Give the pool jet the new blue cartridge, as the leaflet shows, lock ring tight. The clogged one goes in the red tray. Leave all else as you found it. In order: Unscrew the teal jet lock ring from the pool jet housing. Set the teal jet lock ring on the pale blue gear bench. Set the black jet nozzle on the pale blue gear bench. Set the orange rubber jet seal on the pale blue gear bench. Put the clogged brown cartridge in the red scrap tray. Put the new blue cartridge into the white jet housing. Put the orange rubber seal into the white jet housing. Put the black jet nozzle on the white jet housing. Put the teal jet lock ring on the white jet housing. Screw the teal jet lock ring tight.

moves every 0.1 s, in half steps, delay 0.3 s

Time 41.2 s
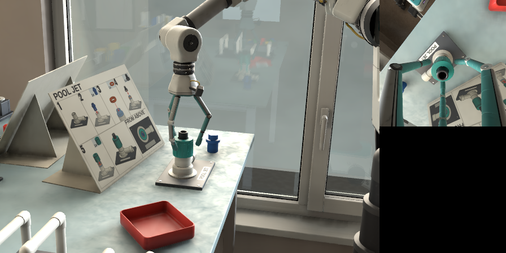C518 R498631617499600502400499503072t500458699i537521699m464521699e560514661

R500496498500638500500
R500496498500640500500e496486491
R500498498500642500500
R502498498502642500500
R501498496502642500500
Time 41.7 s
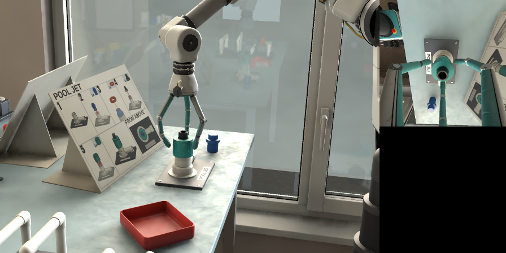C518 R499631617501600502432499573072t500458699i537521699m464521699e559510659

R503498497502642500500e493484486
R502498498500642500500
R502498500500642500500
R502498498500642500500
R500496498502640500500e496490491
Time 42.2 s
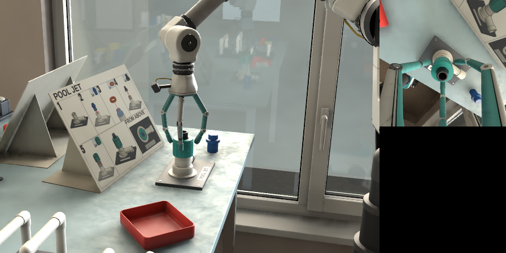C518 R499631615503600500532499595072t500458699i537521699m464521699e557505655

R500496498502640500500
R502498498500642500500e501506504
R502498500500642500500e500500500
R502498498500642500500e505504507
R502496498502642500500e503504505
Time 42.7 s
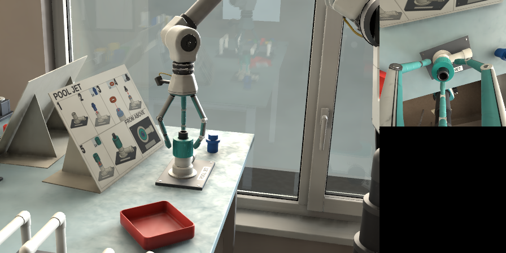C518 R498631615502600498593499537072t500458699i537521699m464521699e556502652

R503496497502642500500e504508509
R503496497500642500500e501506504
R502498498500642500500e501506504
R502498498500642500500e500500500
R500498498500640500500e501506504
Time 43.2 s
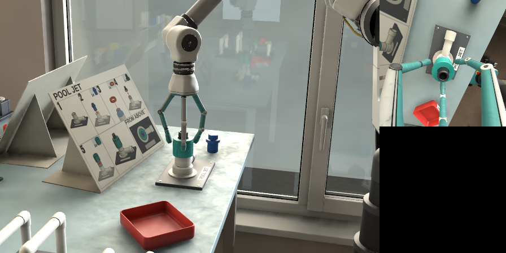C518 R497631615500600497583499444072t500458699i537521699m464521699e557502653

R500496498500636500500e500500500
R503496497500628500500e501506504
R502496498500612500500e500504502
R503498497500596500500
R502498498500576500500
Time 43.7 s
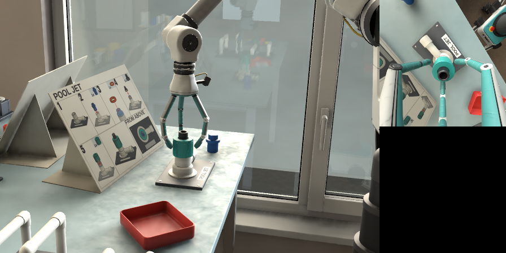C518 R497631616498600499502499400072t500458699i537521699m464521699e557502652

R503498497500556500500
R503496497500534500500
R502498498500518500500
hold
hold
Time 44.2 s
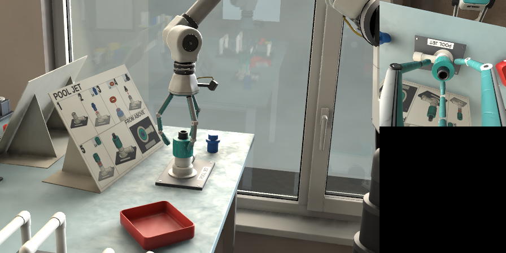C518 R497631617497600500441499419072t500458699i537521699m464521699e556500651

hold
hold
Rt500506500i495498500m504497500
Rt500511500i490495500m509494500
Rt500512500i490494500m510494500
Rt500505500i491495500m509495500
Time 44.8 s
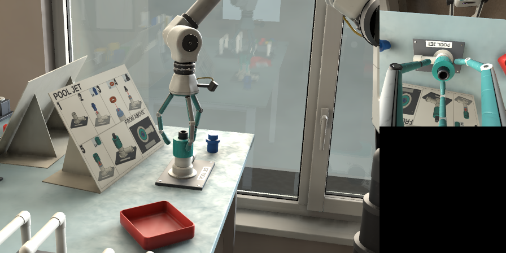C518 R497631617498600500435499424071t500458699i537521699m464521699e556499650

Rt500508498i487493497m511494498
Rt500524493i469482489m529484490
Rt500538486i453472478m545475479
Rt500537486i452472477m546474478
hold
R501496496
hold
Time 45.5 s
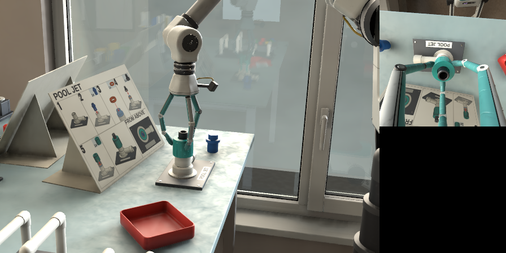C518 R497631617498600500435499424049t500470699i528517699m474516699e556499650

hold
R501496496502496500500
R501496496502490500500
R500496498502482500500
R500496498500476500500e505514513
R500496498500468500500
R500496498500460500500
